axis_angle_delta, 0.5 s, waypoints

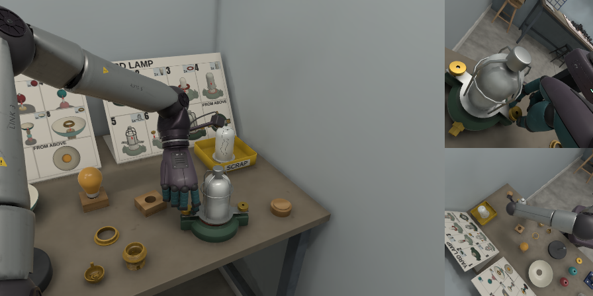R 487 48 62, 0 0 -100, -72 -69 0, 0, tips 2 38 124, 28 58 125, 7 45 69, -10 41 62, -21 41 56. Camera 6 -278 558, 77 39 -50, 48 -87 6

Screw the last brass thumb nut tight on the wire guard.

position: 0.0 0.0 0.0; thumb: 1.3 0.2 -0.2; index: -0.9 -0.4 -0.3; middle: 0.0 0.0 -0.1; ring: 0.0 0.0 0.0; little: 0.0 0.0 0.0
